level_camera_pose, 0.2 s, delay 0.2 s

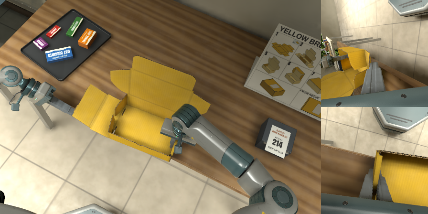R 148 1061 366, -1 100 0, -94 0 35, 9. L -236 1025 467, 78 57 -25, -55 82 17, 0. Base. Camera 1861, 8 89 45, 100 -9 0
R537765341499600500406500535009 L441756367578557475445582517000 B500500500

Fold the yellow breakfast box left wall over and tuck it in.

R537766341500600500406500534000 L452746368576560474444580519000
